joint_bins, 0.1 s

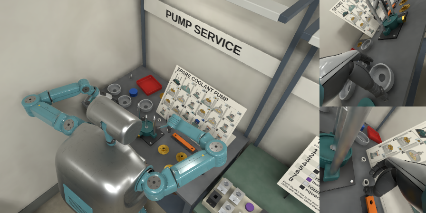R joints 110 30 -106 112 -121 52 -122, 523 -31 40, 0 0 -100, 80 60 0, 39, tips 15 20 124, 24 74 125, 6 74 125. L joints 129 102 -119 128 92 -55 -13, 408 363 52, 0 0 -100, -79 61 0, 96, tips 15 12 123, 24 -105 124, 6 -106 125. Torso joints 198. Base. Camera -222 -476 1240, 53 37 -76, 60 -80 3

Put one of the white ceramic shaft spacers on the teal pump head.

125 127 127 127 124 127 130 82 128 128 128 128 128 128 128 128 128 128 128 128 128 128 128 128 255 128 128 128 128 128 128 128 128 128 128 128 128 128
